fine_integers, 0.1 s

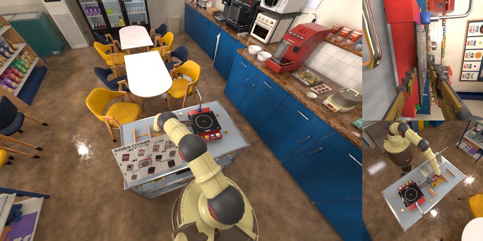R 647 -118 86, -10 -99 -11, -1 -11 99, 30. Base. Head -19 53. Camera 53 168 1014, 57 -20 -80, -33 -95 0
64730,-11806,8560,16825,-877,-758,2953,0,0,0,-3319,9230

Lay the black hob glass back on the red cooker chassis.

64861,-9770,8698,16849,-879,-744,2954,-1,-10,-4,-3315,9231
